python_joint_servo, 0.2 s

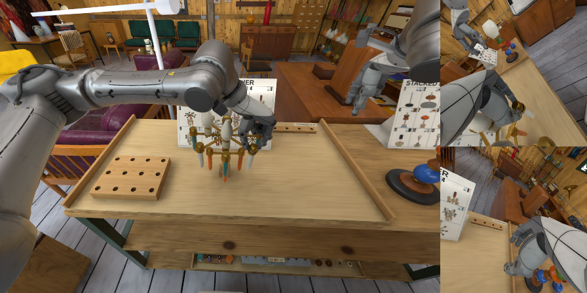R joints 120 91 -102 132 79 -80 90, 562 -340 1113, 0 0 -100, 91 -42 0, 46, tips 13 19 134, 25 82 135, 7 82 135, -11 44 71. L joints 87 43 -63 125 87 -61 21, 487 -76 1022, 0 0 -100, -15 99 0, 9, tips 15 -32 134, 17 -65 135, 7 -48 67, -11 -47 60. Torso joints 628. Base. Camera 138 3 1333, 74 3 -67, 4 -100 0
right.servo_j([2.087, 1.586, -1.778, 2.312, 1.374, -1.392, 1.575])
right.gripper.move(0.046)
right.move_thumb(0.013, 0.019, 0.134)
right.move_index(0.025, 0.082, 0.135)
right.move_middle(0.007, 0.082, 0.135)
right.move_ring(-0.011, 0.044, 0.071)
left.servo_j([1.520, 0.758, -1.093, 2.187, 1.522, -1.061, 0.375])
left.gripper.move(0.009)
left.move_thumb(0.015, -0.032, 0.134)
left.move_index(0.017, -0.065, 0.135)
left.move_middle(0.007, -0.048, 0.067)
left.move_ring(-0.011, -0.047, 0.060)
torso.move(0.628)
base.move(0.000, 0.000, 0.000)

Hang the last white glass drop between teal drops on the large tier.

right.servo_j([2.088, 1.587, -1.778, 2.313, 1.374, -1.392, 1.575])
right.move_thumb(0.014, 0.019, 0.135)
right.move_ring(-0.011, 0.043, 0.070)
left.servo_j([1.517, 0.762, -1.083, 2.187, 1.558, -1.060, 0.321])
left.gripper.move(0.000)
left.move_thumb(0.019, -0.048, 0.129)
left.move_index(0.018, -0.056, 0.132)
